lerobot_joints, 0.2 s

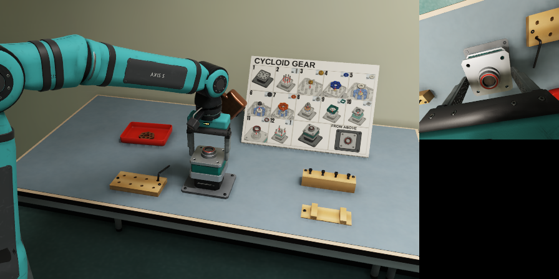R joints 39 4 107 0 69 -33, 543 -391 108, 0 0 -100, 11 99 0, 92. Camera -499 -557 749, 86 14 -49, 15 -99 -1
{"j1.pos": 39.1, "j2.pos": 4.4, "j3.pos": 106.6, "j4.pos": 0.0, "j5.pos": 69.0, "j6.pos": -32.6, "grip.pos": 84}

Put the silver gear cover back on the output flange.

{"j1.pos": 39.0, "j2.pos": 4.4, "j3.pos": 106.8, "j4.pos": 0.0, "j5.pos": 68.7, "j6.pos": -32.6, "grip.pos": 68}
